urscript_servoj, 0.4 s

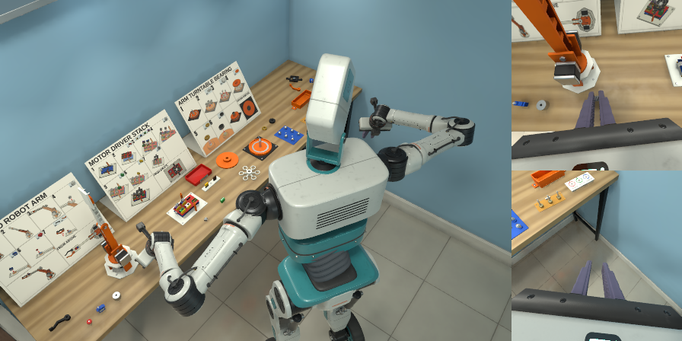R joints 82 85 -97 115 -124 61 64, 477 -463 119, 46 -19 -87, -38 -92 0, 25. L joints 98 128 -124 121 -134 45 47, 262 607 54, 43 31 -85, 59 -81 0, 11. Torso joints 377. Base. Camera -695 461 1403, 66 -21 -72, -35 -94 -4
servoj([1.4360, 1.4770, -1.6931, 2.0071, -2.1711, 1.0657, 1.1146]) # right
rq_move(204) # right
servoj([1.7191, 2.2419, -2.1654, 2.1036, -2.3344, 0.7825, 0.8208]) # left
rq_move(234) # left
set_torso([0.377])
set_base([0.000, 0.000, 0.0000])

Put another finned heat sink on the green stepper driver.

servoj([1.7109, 2.2437, -2.1464, 2.1112, -2.3216, 0.7918, 0.8153]) # left
rq_move(255) # left
